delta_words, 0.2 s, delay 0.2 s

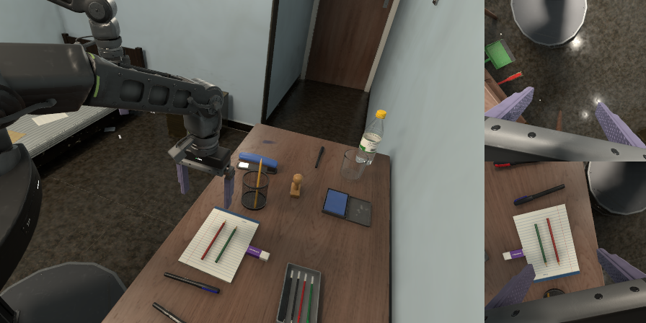R -68 510 517, 0 100 -1, -92 0 39, 110. L -356 413 819, 0 100 0, -38 0 93, 110. Camera 660, 3 61 79, 100 -5 0

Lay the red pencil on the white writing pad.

done
